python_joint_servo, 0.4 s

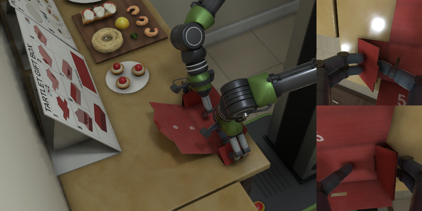R joints -25 -12 84 40 -61 97, 329 -43 15, 0 -3 -100, 1 -100 3, 62, tips 0 -38 141, 12 41 143, -12 41 143. L joints -17 -14 87 22 -67 99, 327 148 13, 0 32 -95, 0 -95 -32, 20, tips 0 20 131, 12 -17 130, -12 -17 131. Torso joints 816. Base. Camera 723 640 1014, -23 -58 -78, -90 44 -7
right.servo_j([-0.430, -0.207, 1.461, 0.703, -1.060, 1.700])
right.gripper.move(0.062)
right.move_thumb(0.000, -0.038, 0.141)
right.move_index(0.012, 0.041, 0.143)
right.move_middle(-0.012, 0.041, 0.143)
left.servo_j([-0.304, -0.252, 1.518, 0.388, -1.177, 1.736])
left.gripper.move(0.020)
left.move_thumb(0.000, 0.020, 0.131)
left.move_index(0.012, -0.017, 0.130)
left.move_middle(-0.012, -0.017, 0.131)
torso.move(0.816)
base.move(0.000, 0.000, 0.000)

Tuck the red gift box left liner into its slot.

right.servo_j([-0.441, -0.199, 1.439, 0.679, -1.049, 1.714])
right.gripper.move(0.067)
right.move_thumb(0.000, -0.044, 0.142)
left.servo_j([0.043, -0.297, 1.612, 0.707, -1.408, 1.370])
left.gripper.move(0.018)
left.move_thumb(0.000, 0.019, 0.129)
left.move_index(0.012, -0.016, 0.129)
left.move_middle(-0.012, -0.017, 0.130)
